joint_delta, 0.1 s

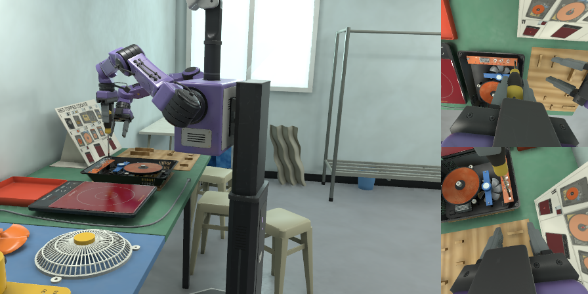R joints 110 45 54 77 -11 -80 -66, 569 -207 141, -10 57 -82, 98 18 0, 54. L joints 126 -17 43 52 2 -92 76, 543 -88 228, 0 0 -100, 5 -100 0, 29. Torso joints 734. Base. Camera -405 1426 510, 27 -94 -22, -96 -29 4

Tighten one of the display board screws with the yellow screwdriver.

R500500500500500501500500 L503498495503506503755471 B500500500
